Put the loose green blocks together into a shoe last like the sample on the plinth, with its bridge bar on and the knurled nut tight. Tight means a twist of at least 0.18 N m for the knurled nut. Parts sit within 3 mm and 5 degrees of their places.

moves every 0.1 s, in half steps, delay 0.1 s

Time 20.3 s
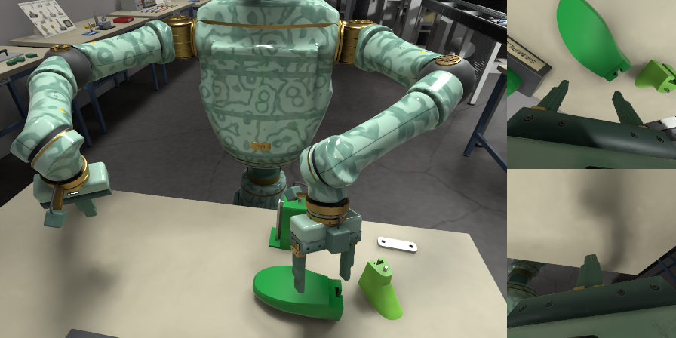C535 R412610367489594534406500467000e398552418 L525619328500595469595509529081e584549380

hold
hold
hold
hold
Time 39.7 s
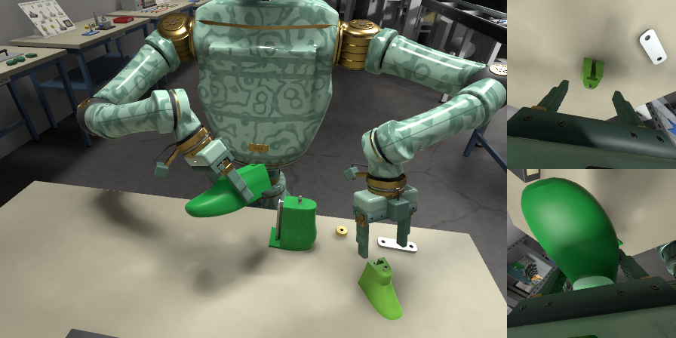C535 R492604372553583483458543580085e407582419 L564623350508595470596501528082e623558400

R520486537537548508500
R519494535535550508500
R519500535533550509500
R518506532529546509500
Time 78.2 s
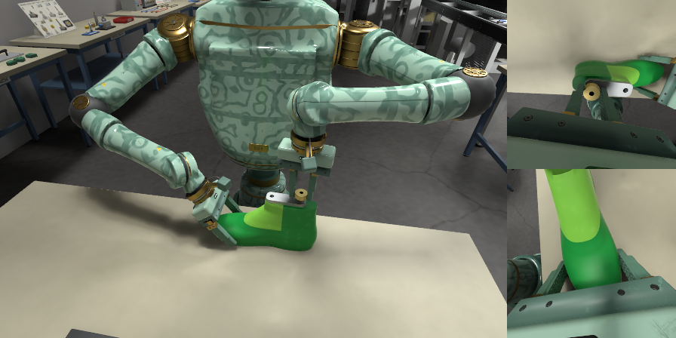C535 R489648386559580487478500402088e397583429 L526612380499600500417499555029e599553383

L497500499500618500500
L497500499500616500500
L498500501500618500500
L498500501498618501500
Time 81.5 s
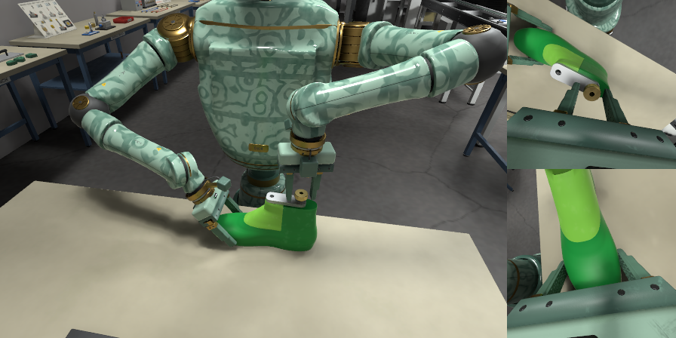C535 R489648386559580487478500402088e397583429 L526613380499600500599501512044e596537383

L501500502500388500500
L501498502500388500500
L501498502500388500500
L500500500501388502500
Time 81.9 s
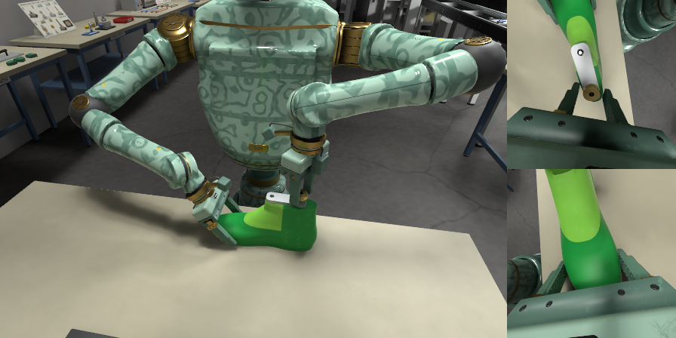C535 R489648386559580487478500402088e397583429 L526612380499600499551501586044e597543383

L500500500501388502500
L501500502500388500500
L501500502500388500500
L501500502500388500500
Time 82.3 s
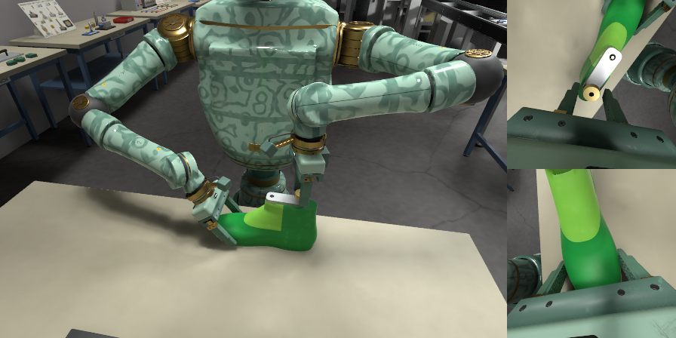C535 R489648386559580487478500402088e397583429 L526612380499600500473500596044e598548383

L500500500500388500500
L500500500500388500500
L501500502500388500500
L501498502500388500500
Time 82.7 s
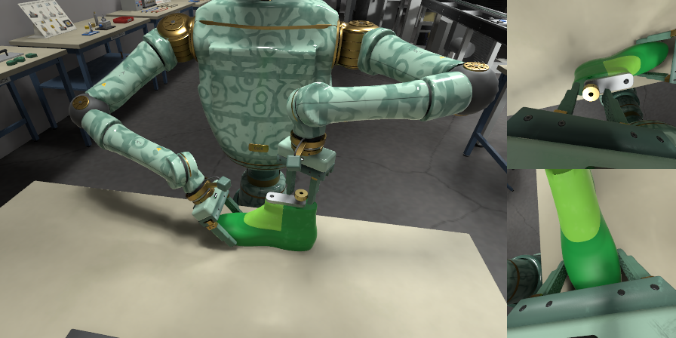C535 R489648386559580487478500402088e397583429 L526612380499600500411499546044e599554384

L499498503500388500500
L498500501500388500500
L501500502500390500500
L501500502500390500500e496536506
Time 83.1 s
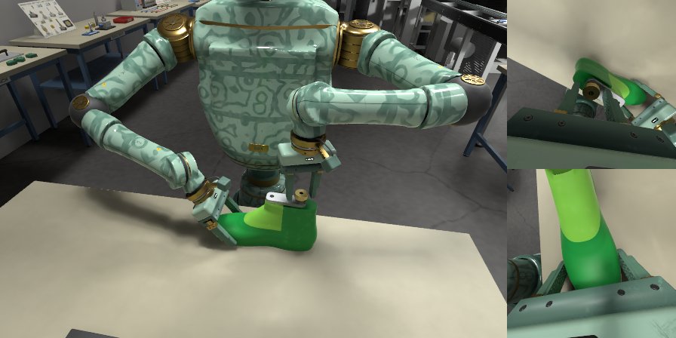C535 R489648386559580487478500402088e397583429 L526612380499600500405499467044e599560384

L501500502500388500500
L500500500500388500500
L500500500500388500500
L501500502500402500500
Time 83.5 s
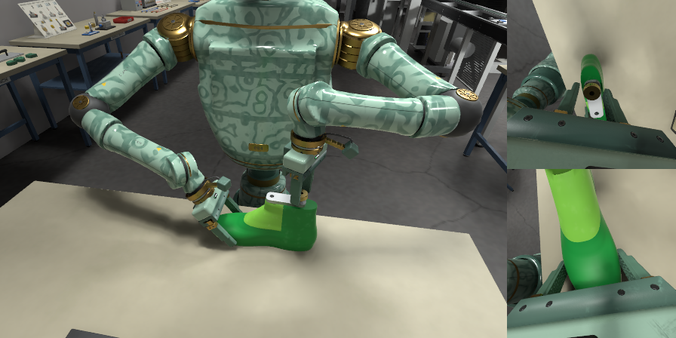C535 R489648386559580487478500402088e397583429 L526612380499600499449499414044e599566385

L501500502502426499500
L501500502502454499500
L500500500500480500500
hold
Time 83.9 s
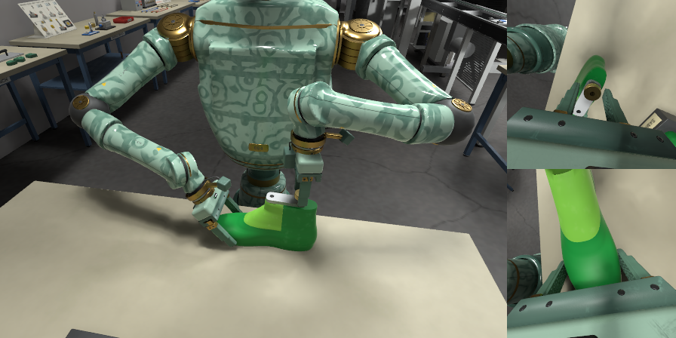C535 R489648386559580487478500402088e397583429 L526612380499600500503500400044e598570386

hold
L500498500
L502496499500500500460
L502496499500500500460
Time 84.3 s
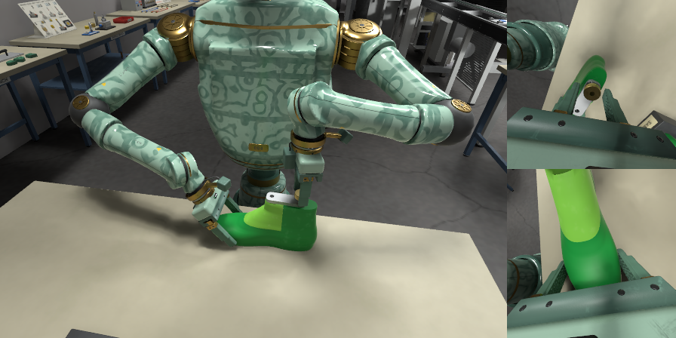C535 R489648386559580487478500402088e397583429 L526612380499600500505500400041e598570386

L500498500500500500471
L500498500
L500498500500504500500
L500498500500524500500
L500498500500550500500
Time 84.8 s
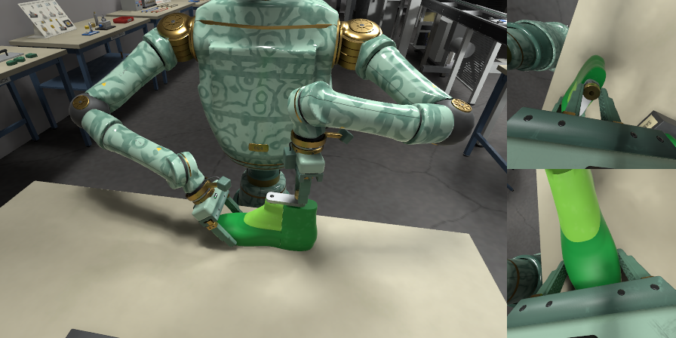C535 R489648386559580487478500402088e397583429 L526612380499600500502500400029e598570386

L500498500498580501500
L500498500498600501500
L502498499498610501500
L502498499498612501500
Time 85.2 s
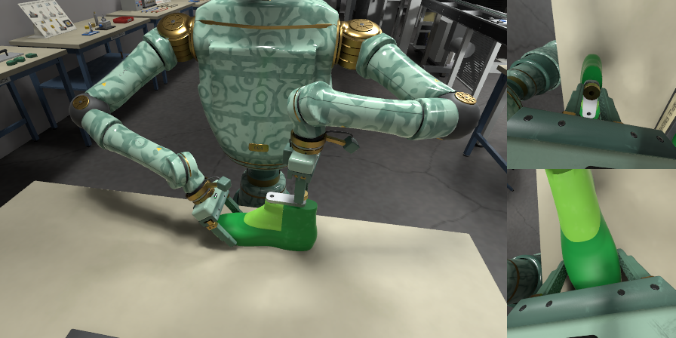C535 R489648386559580487478500402088e397583429 L526612380499600500445499416029e599564385

L500498500498612501500
L500498500498612501500
L499498498498612501500
L499498498498612501500
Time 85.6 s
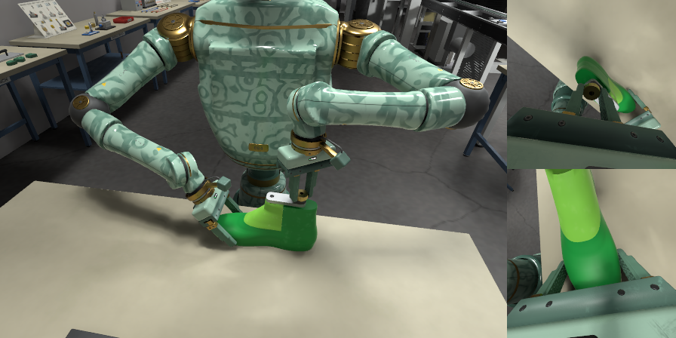C535 R489648386559580487478500402088e397583429 L526612380499600500402499482029e599557384

L499498498498612501500
L500498500500612500500
L500498500500612500500
L500498500500614500500
